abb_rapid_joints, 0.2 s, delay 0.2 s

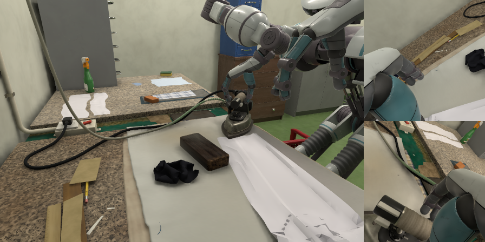R joints 151 21 -105 128 -95 103 -35, 567 8 121, -1 -1 -100, 73 -68 0, 50, tips 21 23 153, 30 93 154, 6 94 154. L joints 92 66 -15 110 70 -102 25, 678 469 290, 0 0 -100, -100 0 0, 119, tips 21 13 152, 30 -130 154, 6 -130 154. Torso joints 282. Camera 1053 833 402, -27 -89 -37, -96 29 -2
T_ROB_R: MoveAbsJ [150.7,20.7,-104.9,127.8,-95.1,102.7,-34.7], vmax, fine, tool0;
T_ROB_R: g_MoveTo 50.4;
T_ROB_R: Set_thumb [21.2,22.9,152.9];
T_ROB_R: Set_index [29.7,93.4,154.4];
T_ROB_R: Set_middle [5.9,93.9,154.2];
T_ROB_L: MoveAbsJ [91.6,66.1,-15.2,110.3,70.1,-102.0,25.2], vmax, fine, tool0;
T_ROB_L: g_MoveTo 119.0;
T_ROB_L: Set_thumb [21.3,13.5,151.9];
T_ROB_L: Set_index [30.0,-129.6,153.6];
T_ROB_L: Set_middle [5.8,-130.1,154.5];
Set_torso [282.1];

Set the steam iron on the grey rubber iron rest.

T_ROB_R: MoveAbsJ [149.7,20.5,-105.7,128.0,-96.3,102.4,-33.9], vmax, fine, tool0;
T_ROB_R: g_MoveTo 51.8;
T_ROB_R: Set_thumb [20.9,21.8,152.7];
T_ROB_R: Set_index [29.7,94.4,154.2];
T_ROB_R: Set_middle [5.9,94.2,154.2];
